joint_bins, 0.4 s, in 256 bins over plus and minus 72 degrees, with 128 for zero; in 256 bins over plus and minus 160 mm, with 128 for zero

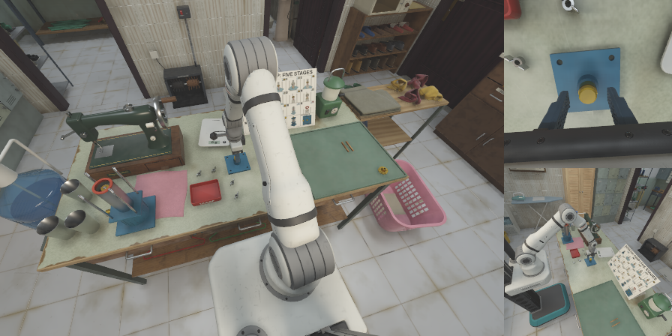R joints -2 47 103 0 29 -86, 594 22 66, 0 0 -100, 100 -4 0, 52. Torso joints 580. Base. Camera -6 129 801, 56 -17 -81, -30 -96 0

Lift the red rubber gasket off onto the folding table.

121 116 132 128 136 135 173 128 128 128 128
